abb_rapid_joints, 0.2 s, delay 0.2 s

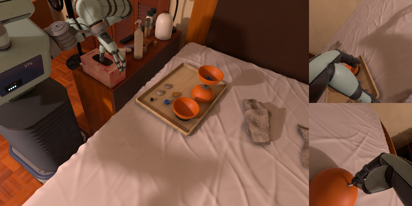R joints 100 97 -80 103 -132 72 -135, 619 -424 104, 0 0 -100, 91 -42 0, 0, tips 13 39 102, 18 39 104, 3 44 105. L joints 111 88 -44 135 132 -119 115, 455 200 259, 0 0 -100, -100 0 0, 81, tips 13 10 103, 18 -89 104, 3 -90 105. Torso joints 81. Base. Camera 867 -228 687, -29 61 -74, 85 52 9
T_ROB_R: MoveAbsJ [99.9,96.7,-80.4,103.3,-131.7,72.5,-135.3], vmax, fine, tool0;
T_ROB_R: g_MoveTo 0.0;
T_ROB_R: Set_thumb [12.7,38.7,102.4];
T_ROB_R: Set_index [17.5,38.7,103.9];
T_ROB_R: Set_middle [2.8,44.3,104.7];
T_ROB_L: MoveAbsJ [110.8,88.0,-44.2,135.3,132.4,-119.3,115.4], vmax, fine, tool0;
T_ROB_L: g_MoveTo 80.6;
T_ROB_L: Set_thumb [12.7,10.3,103.3];
T_ROB_L: Set_index [17.8,-89.1,104.3];
T_ROB_L: Set_middle [3.5,-89.6,105.2];
Set_torso [80.6];
Set_base [0.0,0.0,0.0];

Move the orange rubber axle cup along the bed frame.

T_ROB_R: MoveAbsJ [100.6,95.8,-80.1,105.2,-133.2,74.5,-134.4], vmax, fine, tool0;
T_ROB_R: Set_thumb [15.0,56.4,93.5];
T_ROB_R: Set_index [16.2,28.4,98.4];
T_ROB_R: Set_middle [3.9,37.4,100.7];
T_ROB_L: MoveAbsJ [110.8,88.0,-44.2,135.3,132.4,-119.2,115.4], vmax, fine, tool0;
